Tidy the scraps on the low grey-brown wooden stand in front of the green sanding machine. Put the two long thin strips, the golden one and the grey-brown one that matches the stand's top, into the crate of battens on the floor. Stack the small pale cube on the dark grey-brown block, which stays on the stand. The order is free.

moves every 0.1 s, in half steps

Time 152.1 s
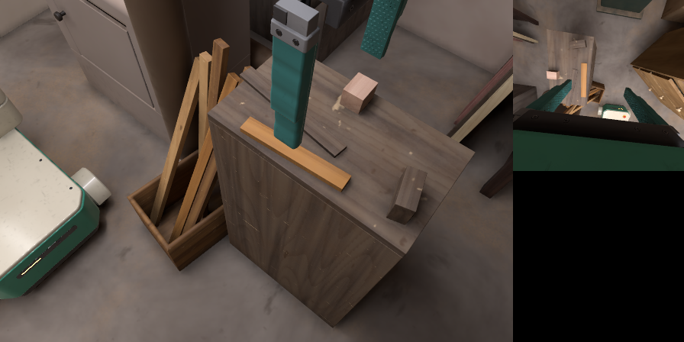C560 R517573314500600500435500424128e426495283

hold
R498512507496500495500
R492528517489498489475
R485548529482496480500
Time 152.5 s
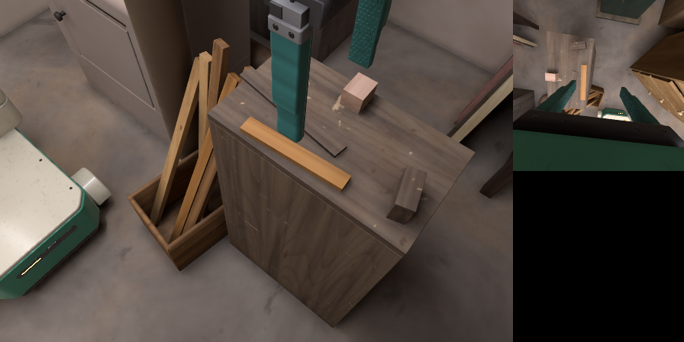C560 R516577316506600494436499423103e425495281

R481564543475494469460
R476576550472492464463e489508489
R472582557471492460485e503516503
R470586558470492458500e515534519
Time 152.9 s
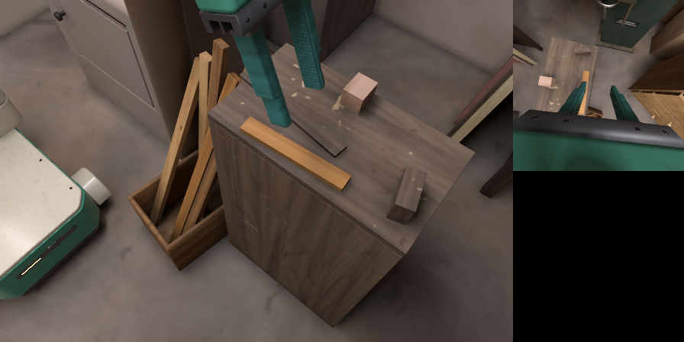C560 R511594327533591474440499420059e423498279

R471586560470494458500e528556534
R471582560472496458500e537576552
R469578562471498456500e542590571
R467574563469500457500e543602590
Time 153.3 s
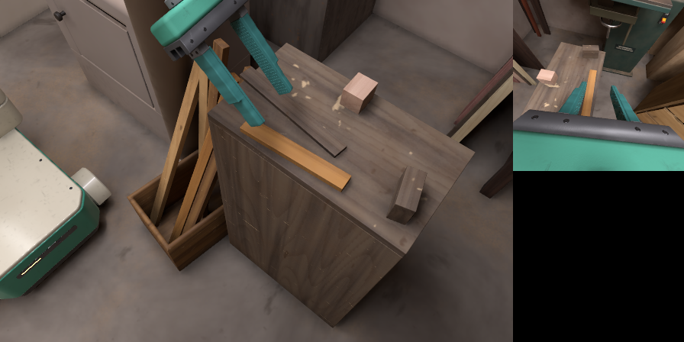C560 R504612341560568457442500419059e430513290

R465572561469502457500e539612605
R471570547475502461500e526604603
R484568531480502472500e511588584
R494560514487502483500e502568560
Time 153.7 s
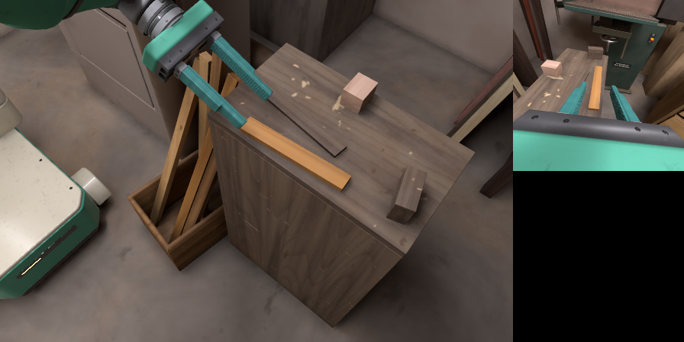C560 R499627350573544447441500419059e436535311

R499548504494500491500e497544534
R504532499497500497500
R504516499
R502506499
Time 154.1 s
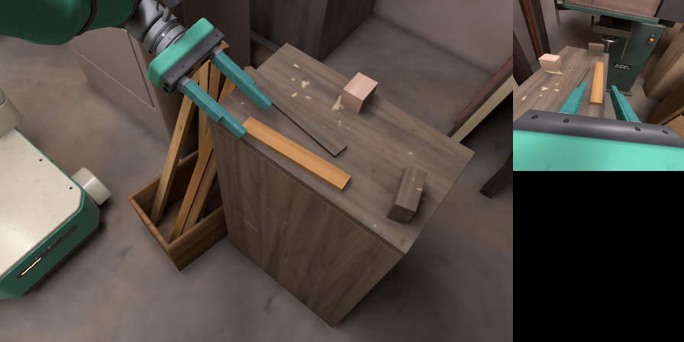C560 R500633350574540446441500419059e436542316

hold
hold
R500502500
R501510502
R499518502e488524501
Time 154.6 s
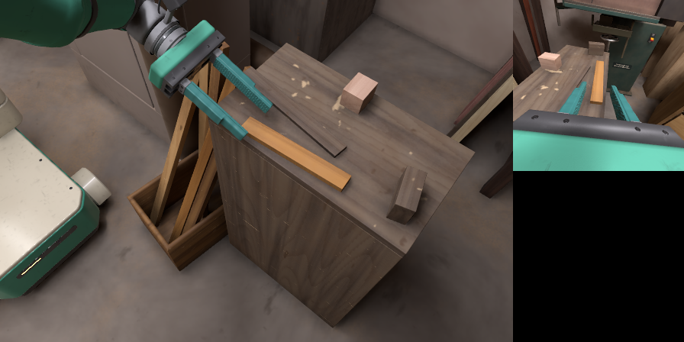C560 R500635351574540446441500419059e436543316

R499522502e483532498
R500520500e485530498
R501512502500500500500
R500506500
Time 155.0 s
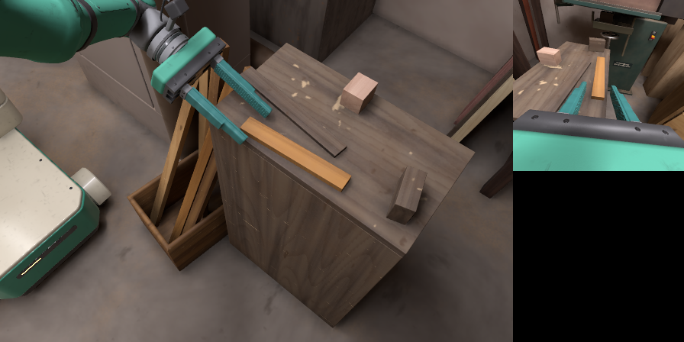C560 R500638351573541446441500420059e433548316

hold
hold
R500500500500500500460
R500500500500500500460
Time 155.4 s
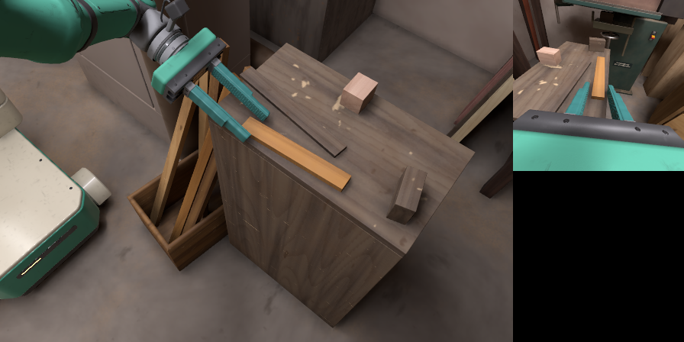C560 R500639351574541446441500420030e433549316

R498500501500500500460
R498500501500500500490
R499498498500500500490
R501490498500500500490
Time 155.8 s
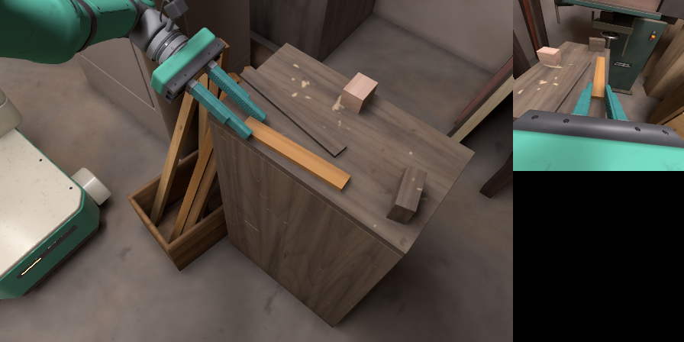C560 R499638351574541446441500419029e433549316

R500478500
R500460500
R500448500e510468485
R500446500e511466487
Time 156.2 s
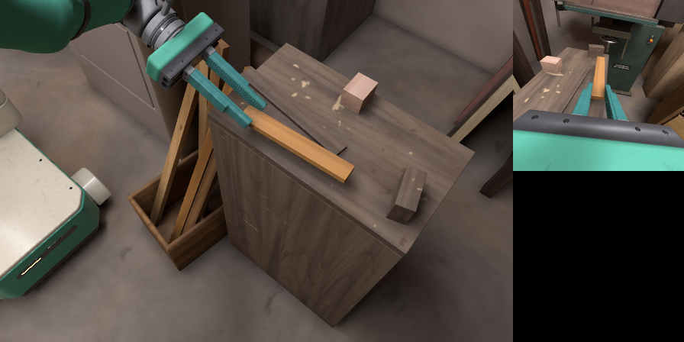C560 R499629351574541446441500419029e434544313

R502452499e507472488
R502470499e504484493
R500486500
R500494500
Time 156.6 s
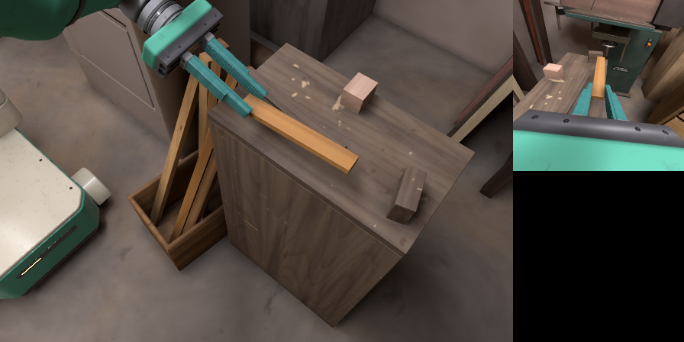C560 R499624351574541446441500420029e435540311

R500498500
hold
hold
R485512492511506501500
R466526482523514502500
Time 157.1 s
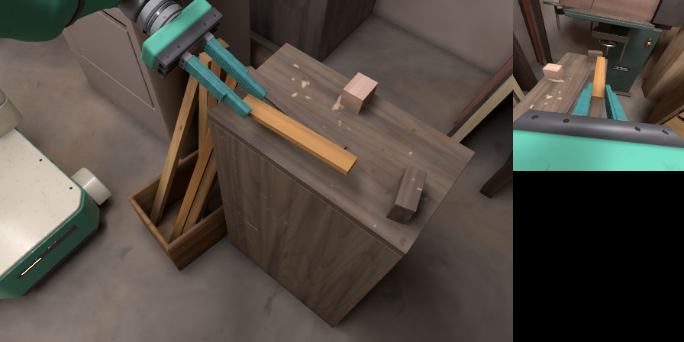C560 R498625350572543446439502421029e434541309

R448542475534522501500e458534451
R435556474542526501500e445544444
R428572478549530503500e429556438
R421584484552534509500e402580438
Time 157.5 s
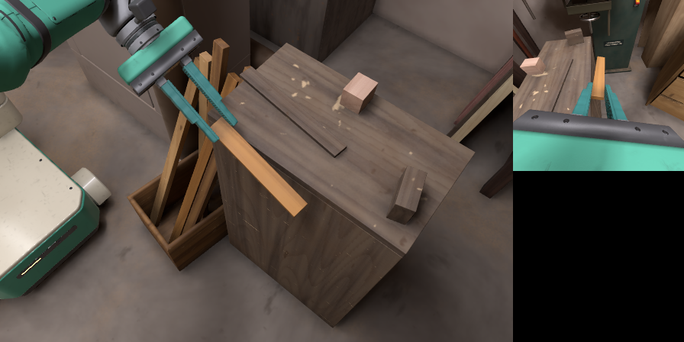C560 R485637345561560449425523438029e421551297

R424592494553534512500e386592448
R428598503551532513500e394580461
R432604510549530513500e406564474
R435608514547530514500e389578489
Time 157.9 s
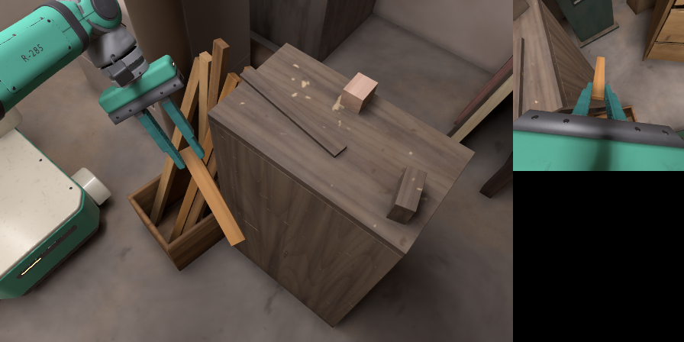C560 R469659346543583464410533471029e398568289

R439608519546530516500e377588507
R442608524544530515500e380586524
R443608528540530516500
R444606530537530515500
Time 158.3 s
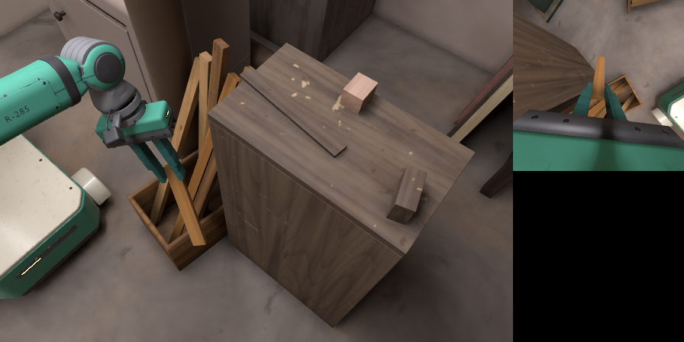C560 R456683351526596486404526503029e374586294

R446606531535530513500e442538530
R447606533535532513500e451534534
R446604538532534512500e453536542
R451604532532536510500e456534545
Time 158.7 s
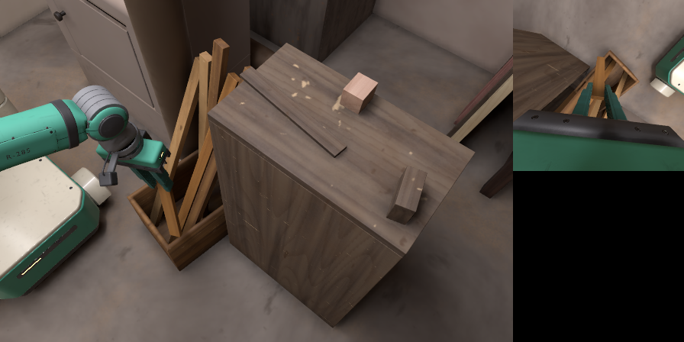C560 R444706359515599506406512532029e363594302

R458604528529536507500e460532550
R463604525528538505500e466532557
R465606524525542501500e472530566
R469608523522544498500e479530574
